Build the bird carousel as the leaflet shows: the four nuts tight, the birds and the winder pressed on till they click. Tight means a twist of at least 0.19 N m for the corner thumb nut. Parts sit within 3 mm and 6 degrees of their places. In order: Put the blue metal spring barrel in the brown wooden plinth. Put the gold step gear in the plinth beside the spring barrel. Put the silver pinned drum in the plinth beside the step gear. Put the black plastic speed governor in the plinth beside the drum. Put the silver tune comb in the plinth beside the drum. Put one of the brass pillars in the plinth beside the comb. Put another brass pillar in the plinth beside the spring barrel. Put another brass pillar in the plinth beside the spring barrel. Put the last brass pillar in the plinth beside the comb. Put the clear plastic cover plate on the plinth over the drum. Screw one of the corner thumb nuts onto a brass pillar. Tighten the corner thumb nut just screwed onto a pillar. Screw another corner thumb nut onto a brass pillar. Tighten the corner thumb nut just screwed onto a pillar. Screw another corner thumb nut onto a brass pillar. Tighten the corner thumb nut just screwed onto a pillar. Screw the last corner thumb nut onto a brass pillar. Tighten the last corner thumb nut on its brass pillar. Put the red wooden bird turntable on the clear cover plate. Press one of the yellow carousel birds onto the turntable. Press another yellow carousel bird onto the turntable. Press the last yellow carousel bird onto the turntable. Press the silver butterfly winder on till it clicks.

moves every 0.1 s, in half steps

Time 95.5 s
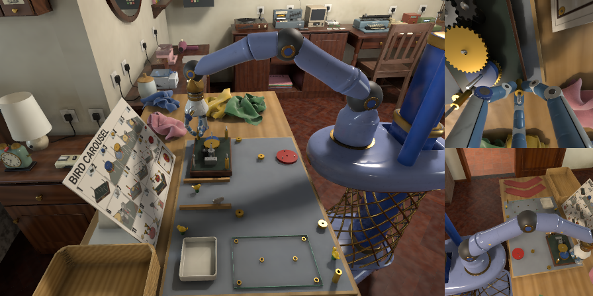C536 R469645474499600499429500570009t500487646i512506646m491506646e546557458

Rt500501500i499500500m501500500
Rt500499500i501500500m499500500
Rt500498500i501501500m499501500
Rt500497499i502501499m498501499
Rt500497500i502501500m498502500
Rt500495500i504502500m495503500
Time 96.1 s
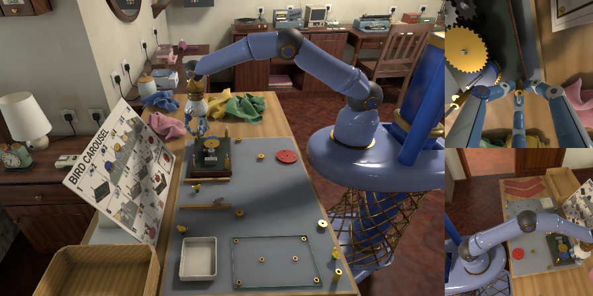C536 R469644474498600499429500570014t500484646i514508646m488507646e546557458

Rm495503500
Rm496502500
Ri501501500
R500492500
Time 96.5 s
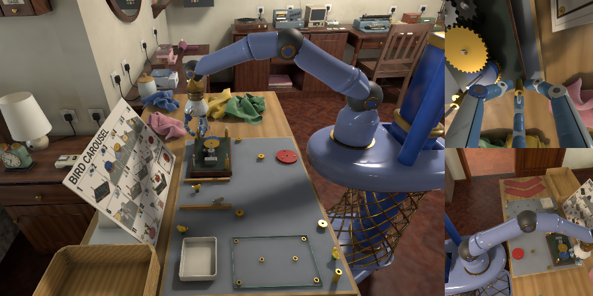C536 R469644474499600499429500570023t500480646i517510647m484510646e546557458

R500474502
R505454493500498500500
R515440477500494500500
R531448453500492500500t500499500m499501500
